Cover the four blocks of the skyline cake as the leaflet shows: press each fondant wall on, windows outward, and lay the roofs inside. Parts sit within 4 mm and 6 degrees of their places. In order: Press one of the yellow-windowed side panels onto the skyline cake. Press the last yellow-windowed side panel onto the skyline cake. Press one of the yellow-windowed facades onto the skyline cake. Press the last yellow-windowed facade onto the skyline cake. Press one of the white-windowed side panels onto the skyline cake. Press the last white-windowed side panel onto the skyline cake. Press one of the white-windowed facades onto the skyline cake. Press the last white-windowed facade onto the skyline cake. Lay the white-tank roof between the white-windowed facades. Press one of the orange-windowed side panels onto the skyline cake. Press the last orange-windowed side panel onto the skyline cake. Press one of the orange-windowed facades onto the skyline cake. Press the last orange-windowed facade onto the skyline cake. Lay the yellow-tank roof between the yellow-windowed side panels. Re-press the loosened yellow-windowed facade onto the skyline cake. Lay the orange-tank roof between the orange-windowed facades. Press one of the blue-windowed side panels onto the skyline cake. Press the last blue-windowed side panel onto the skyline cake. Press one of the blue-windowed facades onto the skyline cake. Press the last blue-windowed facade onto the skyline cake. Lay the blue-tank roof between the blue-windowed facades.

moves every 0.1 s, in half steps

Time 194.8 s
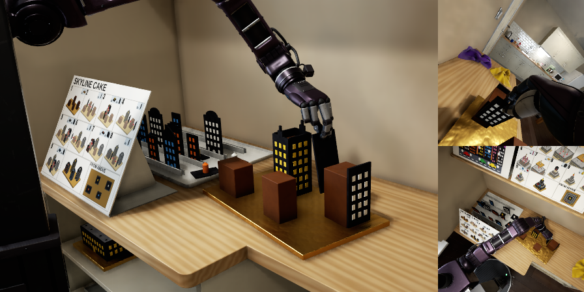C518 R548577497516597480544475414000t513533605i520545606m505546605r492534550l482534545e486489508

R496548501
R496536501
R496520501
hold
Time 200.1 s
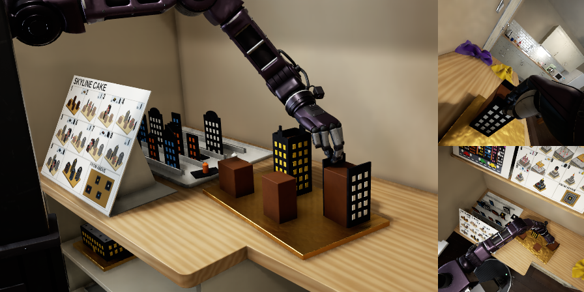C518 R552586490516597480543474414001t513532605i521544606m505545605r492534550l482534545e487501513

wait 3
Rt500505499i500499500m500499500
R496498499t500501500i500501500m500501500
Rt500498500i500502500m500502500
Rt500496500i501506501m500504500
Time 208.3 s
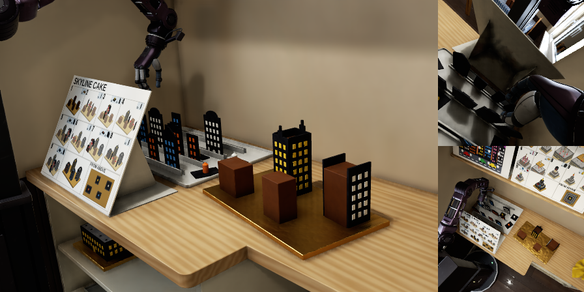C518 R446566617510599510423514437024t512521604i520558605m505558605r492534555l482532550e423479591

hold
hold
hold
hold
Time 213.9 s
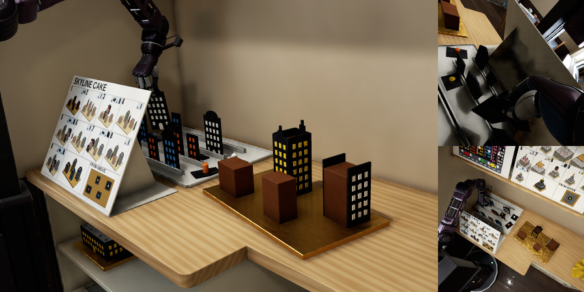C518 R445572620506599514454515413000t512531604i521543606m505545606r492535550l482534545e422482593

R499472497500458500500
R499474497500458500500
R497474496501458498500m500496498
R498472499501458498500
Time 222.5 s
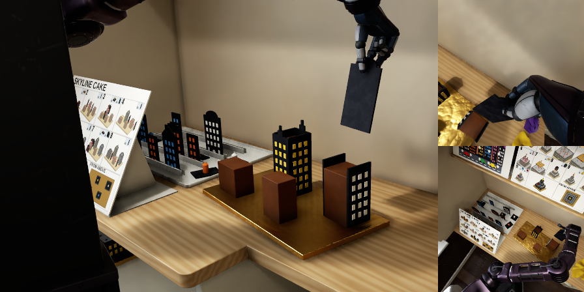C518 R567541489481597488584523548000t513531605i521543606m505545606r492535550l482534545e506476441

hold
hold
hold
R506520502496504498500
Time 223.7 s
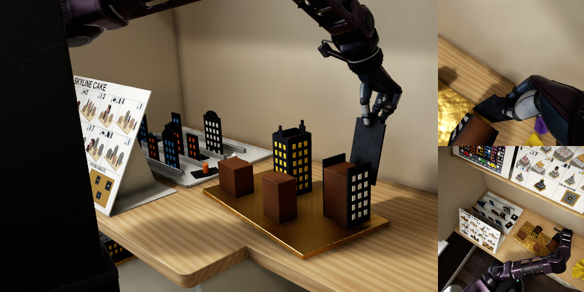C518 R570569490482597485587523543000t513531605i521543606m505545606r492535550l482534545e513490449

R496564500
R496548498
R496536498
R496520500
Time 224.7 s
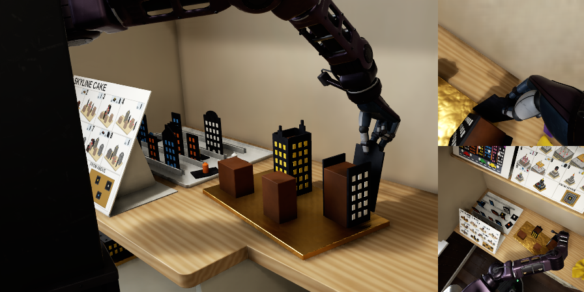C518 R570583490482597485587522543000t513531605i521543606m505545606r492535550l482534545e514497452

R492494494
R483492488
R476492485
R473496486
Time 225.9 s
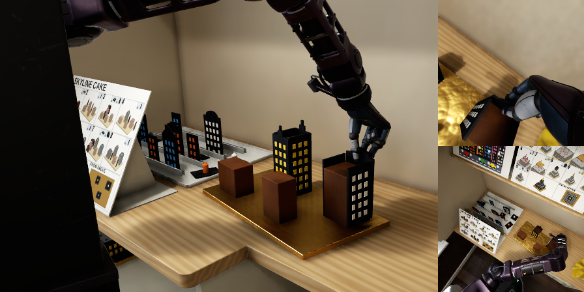C518 R564585486482597485587522543000t513531605i521543606m505544605r492535550l482534545e513492451

hold
R496500500
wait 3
R497494503
R497492503
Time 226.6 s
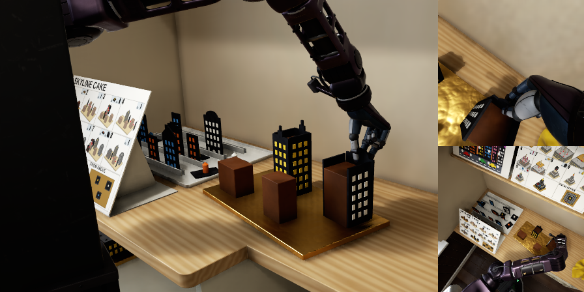C518 R564585486482597485587522543001t513531605i521543606m505544605r492535550l482534545e513492451

R497490501
hold
R496500500t500509497i499496499
R496506500
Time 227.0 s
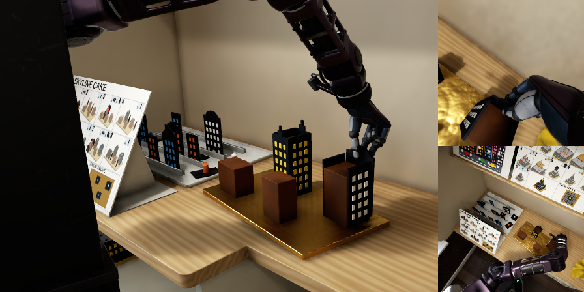C518 R564584486482597485587522543001t513531605i521543606m505544605r492535550l482534545e513492450

R497508501
hold
R496502500
hold
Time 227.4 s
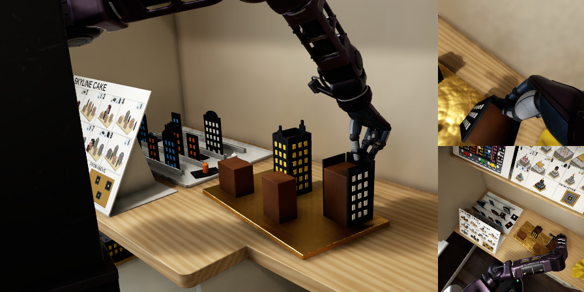C518 R564586486482597485587522543000t513531605i521543606m505544605r492535550l482534545e513493451

R496498500
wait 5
R496498500
R494498499502500501500
R493498497
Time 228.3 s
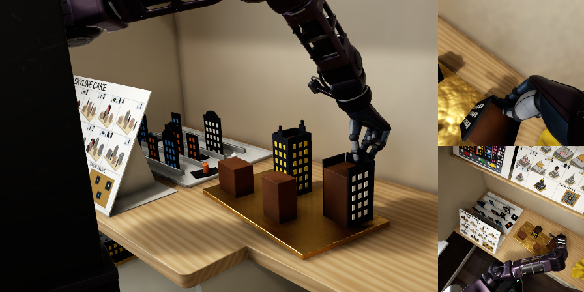C518 R564586486482597485587522543000t513531605i521543606m505544605r492535550l482534545e513493450

R490498498
hold
R492498499
R492498499
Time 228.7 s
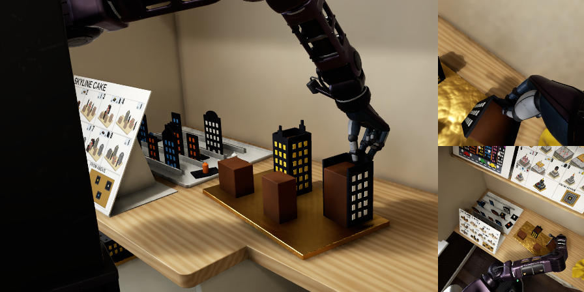C518 R563586486482597486587522544000t513531605i521544606m505544605r492535550l482534545e513492450

hold
R492498499
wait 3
Rt501508498i498494498
hold
hold
Rt500504499i499497499m500498499
Rt500500499i500499500m500499500
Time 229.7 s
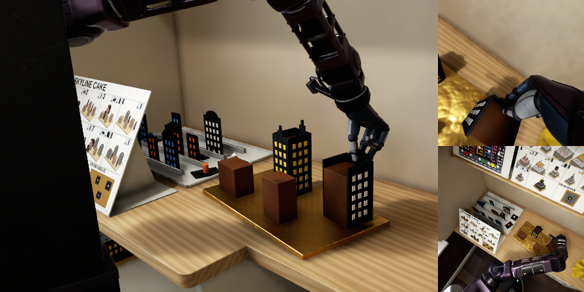C518 R563586485482597486587522544001t513532605i521545606m506546606r492535550l482534545e513491450

Rt500498500i500502500m500502500
Rt500496500i500503500m500503500
Ri500503500
Rt500499500i500503500
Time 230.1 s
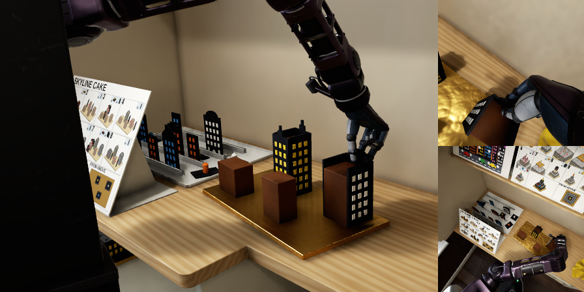C518 R563586485482597486587522543007t513529605i521547607m506549606r492535550l482534545e513491450

Rt500501500i500504500
Ri500504500
Ri501505499
Ri501505499
hold
Ri500499500
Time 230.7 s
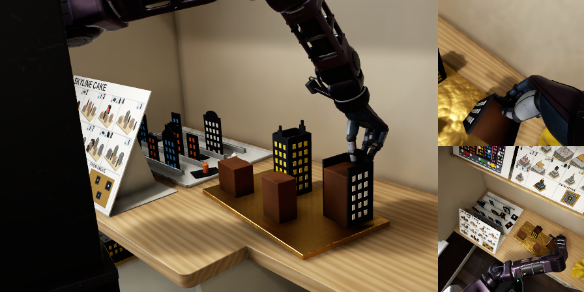C518 R562586485482597486587523544008t513529605i521551606m506549606r492535550l482534545e513492450

Rt500498500i499502500m500503499r500500502l500500501
Ri499501500m499503499
Ri499501499
Rm499500500r500500502l501498503
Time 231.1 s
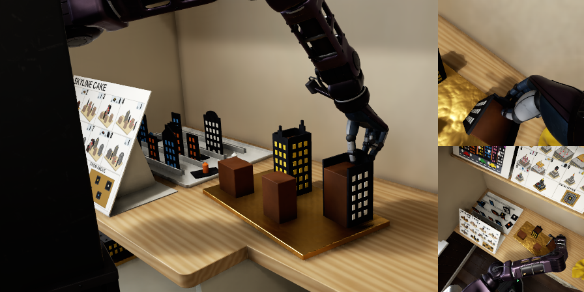C518 R563586485482597486587523544012t513528605i520552606m505552605r492534552l482534546e513492450

Rt500497499i500502499m500502500
Rt500497500r500500502l500499503
Ri500502500r500500502
hold
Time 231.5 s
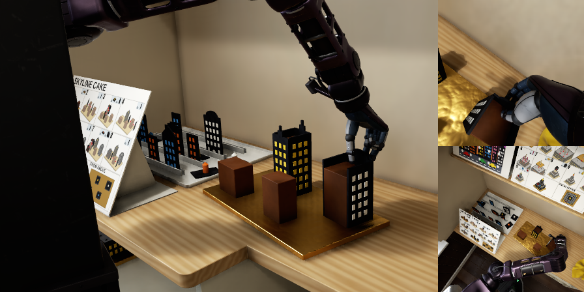C518 R563586485482597486587523544016t513525605i520554605m505554605r492534554l482533549e513492450

Rt500496500i500504500m500504500l500500501
hold
Rr500499501
hold
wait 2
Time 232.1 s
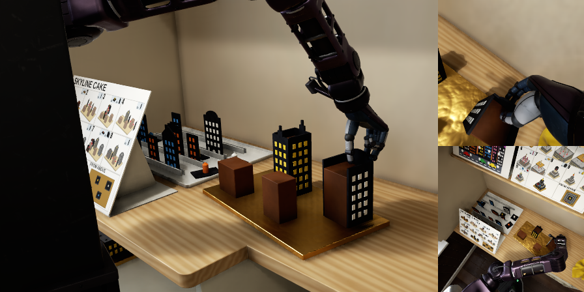C518 R563586485482597486587523544024t512521605i520558605m505558605r492533556l482533550e513492450

hold
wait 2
R495478502
R495456502t500502500i500501500
R495436502t500501500i500499500m500499500
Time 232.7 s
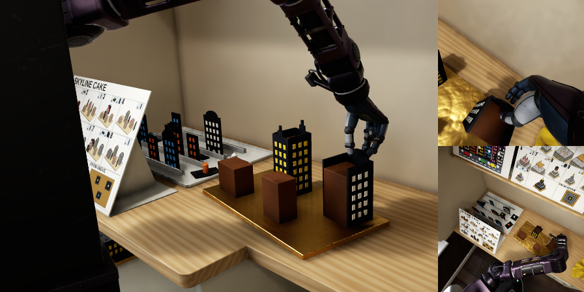C518 R562581485482597486587522544023t512522605i520558605m505558605r492533556l482533550e512489449

R493428501501502498500
R494428504502504494500
R496438509505506493500
R500458526506508492500e493474510
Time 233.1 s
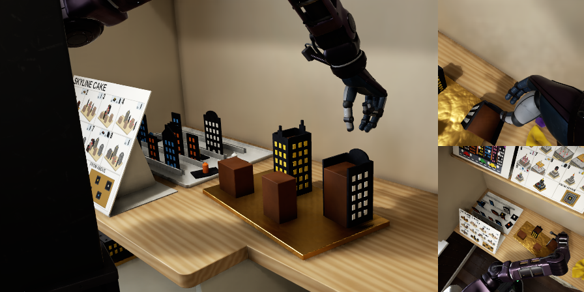C518 R562568487485598488589518541022t513522605i520557605m505557605r492533556l482533550e509479447

R505478545507508490500e500484535
R507492570507508488500
R509500586508510486500
R506502592510512487500
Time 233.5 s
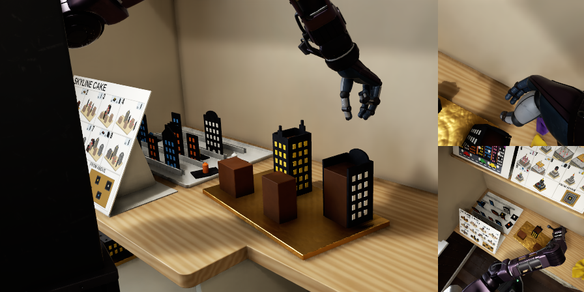C518 R565567500492600494593509536022t513522605i520557605m505557605r492533556l482533550e509476458

R504502587508510486500
R505500576507510488500
R506498561507508490500
R503498538505506493500
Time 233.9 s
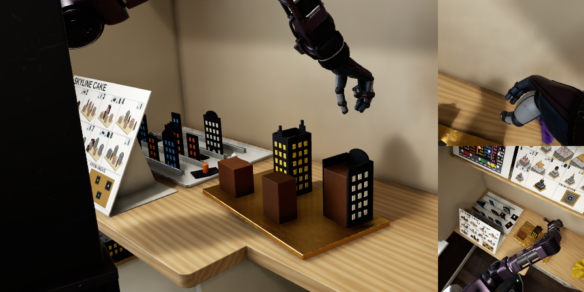C518 R566567514499600499595501531022t513522605i520557605m505557605r492533556l482533550e510478470

R501498518
R497498503501500498500
R496498500
hold
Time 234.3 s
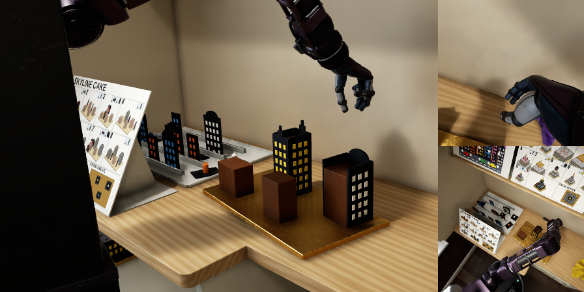C518 R567567515500600499595500531022t513522605i520557605m505557605r492533556l482533550e510478471

hold
B503501504
B513504516
B528508533
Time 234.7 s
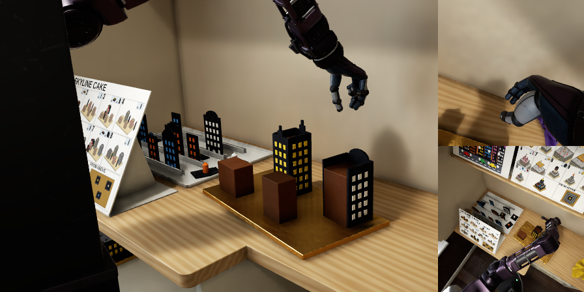C518 R563567522500600500594500534022t512522605i520557605m505557605r492533556l482533550e508478474

B541513549
B550516560
B557519568
R496498495 B558520570
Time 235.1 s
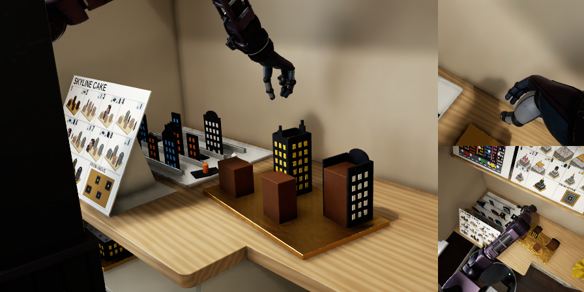C518 R525567565500600499587500550022t513522605i520557605m505557605r492533556l482533550e484478505

B554519566
B547516558
B538512545
B525507530
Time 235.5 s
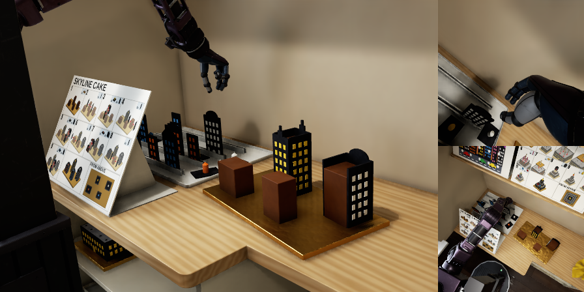C518 R488567596501600499578500563022t513522605i520557605m505557605r492533556l482533550e454478531

hold
hold
hold
hold
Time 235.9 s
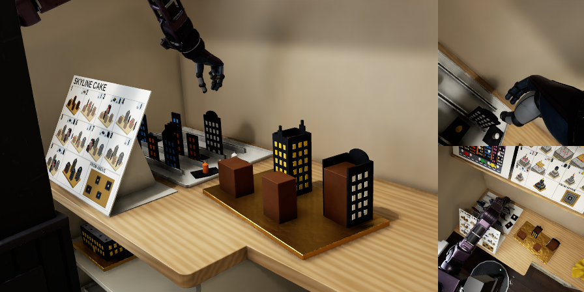C518 R487567596500600499577500564022t513522605i520557605m505557605r492533556l482533550e450478535

hold
hold
hold
hold
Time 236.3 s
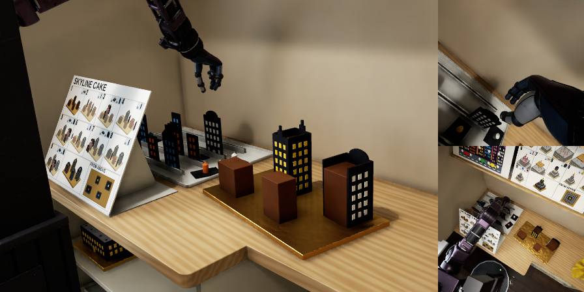C518 R486567597501600499577500564022t513522605i520557605m505557605r492533556l482533550e450478534

hold
hold
hold
hold
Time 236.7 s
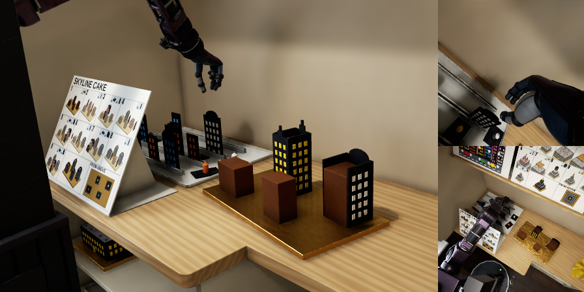C518 R486567597500600499577500564022t513522605i520557605m505557605r492533556l482533550e450478534

hold
hold
R497522497
R497546494
R499566496500498500500
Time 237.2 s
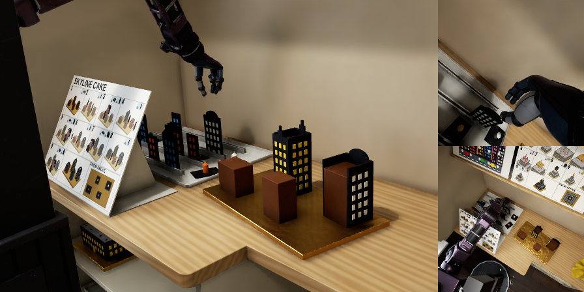C518 R486571596500600499577500564022t513522605i520557605m505557605r492533556l482533550e451481536

R500572497
R499568499
R496558499
R496544499
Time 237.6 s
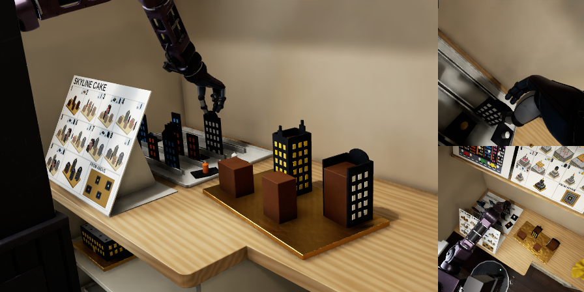C518 R487584596500600499576500565022t513522605i520557605m505557605r492533556l482533550e452491539

R494532500
R496516501
hold
R497500497
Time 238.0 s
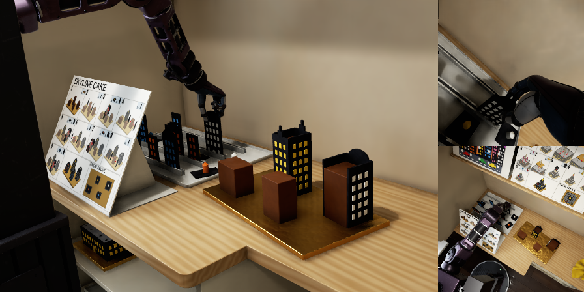C518 R487588597500600499576500564022t513522605i520557605m505557605r492533556l482533550e452494540

hold
hold
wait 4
Rt500505500i500496500m500495500
hold
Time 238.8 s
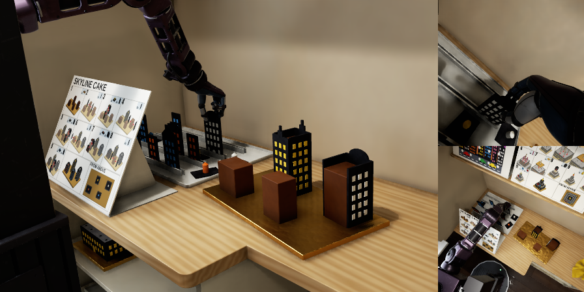C518 R487589596500600499576500564022t513522605i520557605m505556605r492533556l482533550e452494540

Rt500505500i500496500m500495500
Rt500505500i500496500m500495500
Rt500505500i500496500m500495500
Rt500505500i500496500m500495500
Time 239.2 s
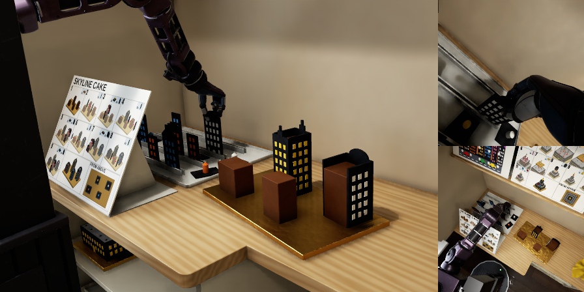C518 R487589596500600499576500564008t513529605i520550605m505549605r492533556l482533550e452494540

Rt500505500i500496500m500495500
Rt500505500i500496500m500495500
Rt500500499i500496500m500500499
Rt500500499i499495500
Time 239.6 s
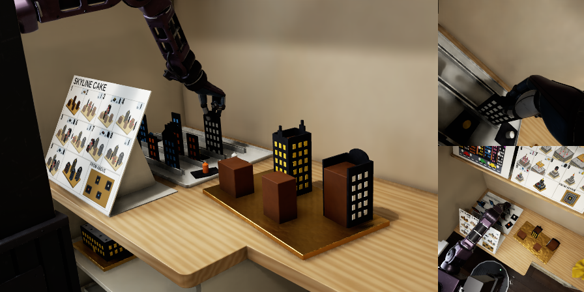C518 R487588596500600499576500564002t513532605i521546605m505546606r492533556l482533550e452494540

Rt500505499i499499500m500497499
Rt501511498i499499499m500495499r500501498l500500499
Rt501511497r500500497l501500498
Rt501509497i499498499
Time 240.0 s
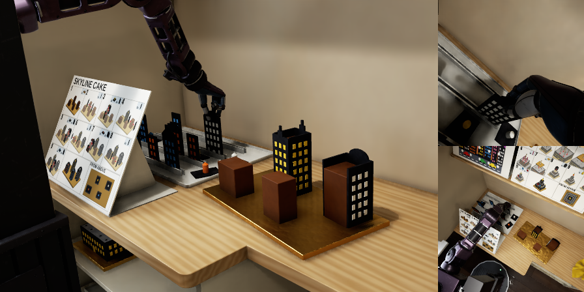C518 R487588596500600499576500564000t513533605i520546605m505546606r492534554l482533549e452494540

Ri499497499m500495498r500500498l501500498
R497496500t500507498r500500498l500500498
R497478500
R497456500r500500498l500501498
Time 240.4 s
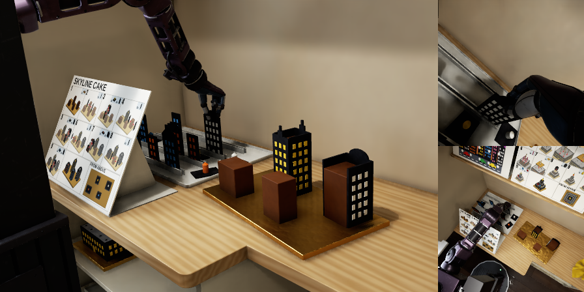C518 R487587597500600499576500565000t513533605i520546605m506545606r492534552l482533547e452493540

R497430500500500497500
R496414499501496496500e501444473
R499400499506492494500m499495497r499501499e501436462
R499392499508488491500
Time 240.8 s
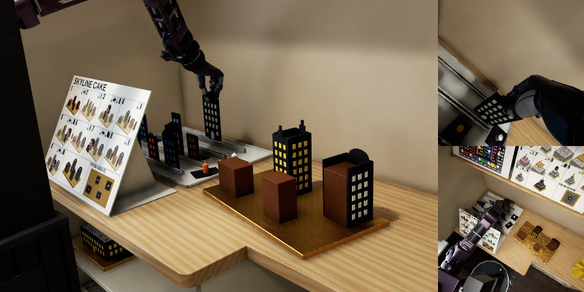C518 R487572597503600501575497566000t513533605i520546605m506545606r492534550l482534545e452482535

R497390497508486491500
R494394497508486491500
R494404497507488493500
R496414496508490494500
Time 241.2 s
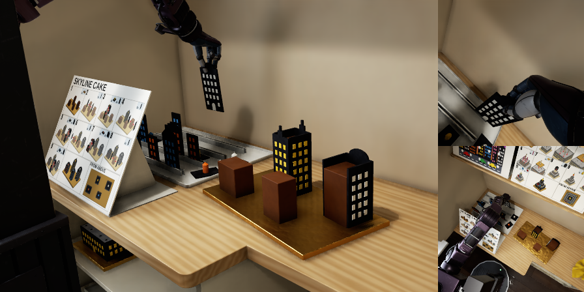C518 R487552596508599507569489572000t513533605i520546605m505545605r491534550l482534545e449469527

R504432490508490494500
R516452484508488494500
R534474477508488491500
R549490473511486491500
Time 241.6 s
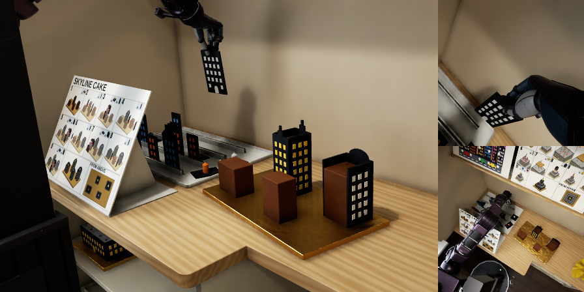C518 R490542594512598513562482576000t513533605i520546605m505545605r491534550l482534545e449464520

R557500472511486491500
R554502474510488493500
R532500484506492494500
hold
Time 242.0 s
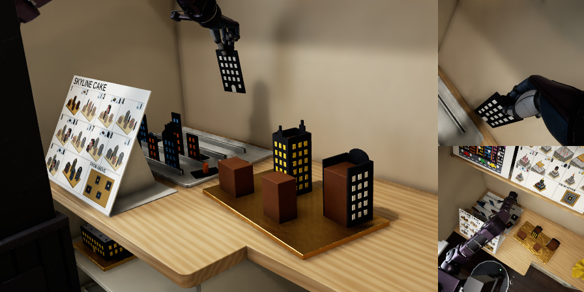C518 R501542590515597520555475580000t513533605i520546605m505545605r491534550l482534545e454470513

hold
hold
hold
B498502496
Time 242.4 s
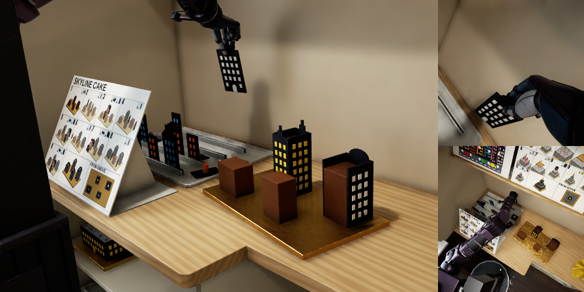C518 R501542590515597520555474580000t513533605i520546605m505545605r491534550l482534545e454470513

B491507485
B482514470
B474521455
B467527442
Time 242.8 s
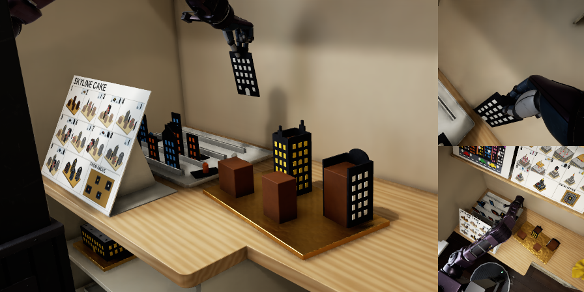C518 R512542572517597519561475575000t513533605i520546605m505545605r491534550l482534545e460470497

B463532434
B460534429
B460534429
B462533431
